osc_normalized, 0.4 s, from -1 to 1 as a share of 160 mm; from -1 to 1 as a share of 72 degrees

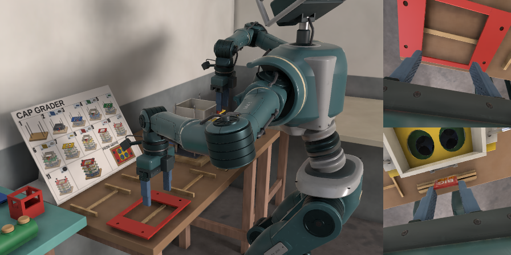R 321 -82 204, 8 -11 -99, -1 -99 11, 39. L 280 402 83, 0 0 -100, -1 -100 0, 84. Base. Camera -259 1159 584, 47 -82 -32, -87 -49 0

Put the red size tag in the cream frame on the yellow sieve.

[0.103, -0.007, 0.049, -0.017, -0.014, 0.002, 0.40, 0.000, 0.000, 0.000, 0.000, 0.000, 0.000, -0.53, 0.000, 0.000, 0.000]
